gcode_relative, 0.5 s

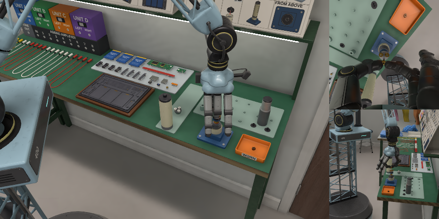R 692 117 125, 0 0 -100, -18 -98 0, 3, tips 0 -15 158, 30 100 174, 0 11 160, -30 97 176. Base. Camera 435 -570 773, 10 74 -66, 98 -18 -6

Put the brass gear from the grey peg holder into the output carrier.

G91 G1 X0.0 Y0.6 Z-2.5 A0.1 B0.1 C-0.1 S0.0
